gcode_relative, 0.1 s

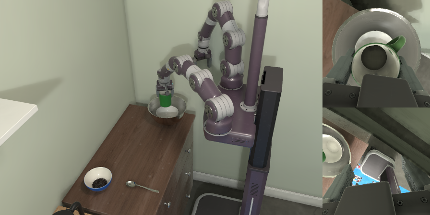R 278 -437 342, 6 -6 -100, -74 -67 0, 94. L 473 -265 216, 12 -35 -93, -95 -31 -1, 80. Camera -98 1320 1349, 29 -75 -59, -95 -32 -5

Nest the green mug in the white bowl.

T2 G91 G1 X0.0 Y0.0 Z0.0 A0.0 B0.0 C0.0 S69.7
